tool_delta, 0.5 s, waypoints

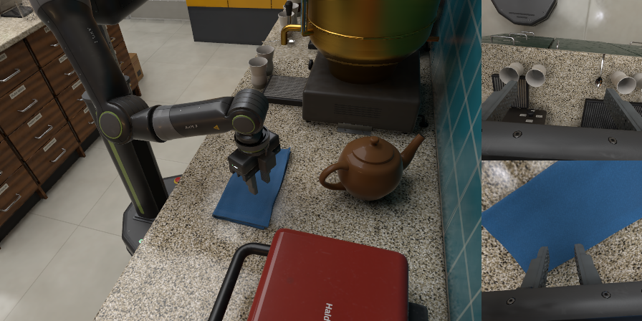R -16 593 555, 4 100 7, 69 -8 72, 32. L -30 309 1249, 0 100 0, 32 0 95, 110. Camera 654, -7 68 73, 100 10 0

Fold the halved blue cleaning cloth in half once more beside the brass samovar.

R480429499497502450500 L500499500500500500500
